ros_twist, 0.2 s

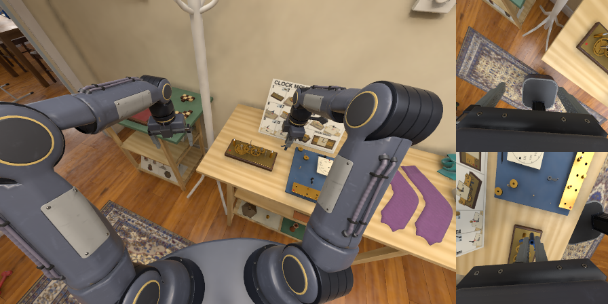R 510 -322 178, 0 0 -100, -98 19 0, 10. L 496 142 250, 0 0 -100, 0 -100 0, 110. Base. Camera 50 -10 736, 62 -7 -78, -11 -99 0

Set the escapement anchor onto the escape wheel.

right_twist: {linear: {x: 0.121, y: 0.181, z: -0.029}, angular: {x: -0.01, y: 0.03, z: -0.42}}
right_gripper: {position: 0.000}
left_twist: {linear: {x: 0.000, y: 0.000, z: 0.000}, angular: {x: 0.00, y: 0.00, z: 0.00}}
left_gripper: {position: 0.110}
cmd_vel: {linear: {x: 0.000, y: 0.000}, angular: {z: 0.00}}
